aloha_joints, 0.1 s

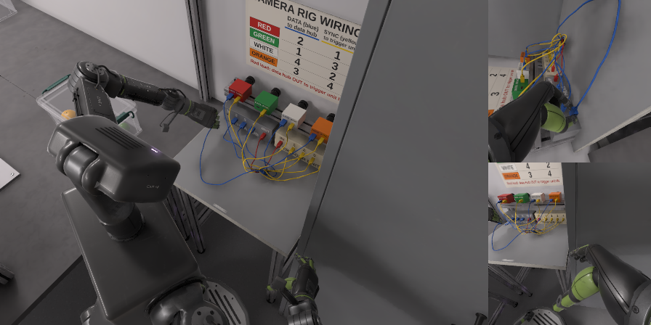R joints 58 81 -95 138 -143 21 -100, 311 -144 136, -14 61 -78, 98 22 0, 96, tips 15 -12 123, 21 106 124, 4 106 125, -13 107 122, -28 104 102. L joints 104 84 -147 88 3 20 22, 443 498 57, 55 25 -80, -41 91 0, 3, tips 14 -35 124, 16 -60 125, 6 -45 63, -10 -43 56, -22 -42 51. Torso joints 468. Base. Camera 61 -356 1085, 30 50 -81, 85 -53 -1
[1.824, 1.471, -2.562, 1.529, 0.051, 0.346, 0.392, 0.03, 0.014, -0.035, 0.124, 0.016, -0.060, 0.125, 0.006, -0.045, 0.063, -0.010, -0.043, 0.056, -0.022, -0.042, 0.051, 1.013, 1.422, -1.650, 2.405, -2.498, 0.361, -1.745, 1.00, 0.015, -0.012, 0.123, 0.021, 0.106, 0.124, 0.004, 0.106, 0.125, -0.013, 0.107, 0.122, -0.028, 0.104, 0.102, 0.468, 0.000, 0.000, 0.000]

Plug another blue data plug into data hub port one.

[1.615, 1.395, -2.362, 1.422, 0.100, 0.394, 0.370, 0.00, 0.017, -0.063, 0.112, 0.022, -0.032, 0.111, 0.006, -0.044, 0.063, -0.010, -0.043, 0.056, -0.022, -0.042, 0.051, 1.031, 1.422, -1.670, 2.404, -2.505, 0.358, -1.737, 1.00, 0.015, -0.012, 0.123, 0.021, 0.106, 0.124, 0.004, 0.106, 0.125, -0.013, 0.107, 0.122, -0.028, 0.104, 0.102, 0.469, 0.000, 0.000, 0.000]
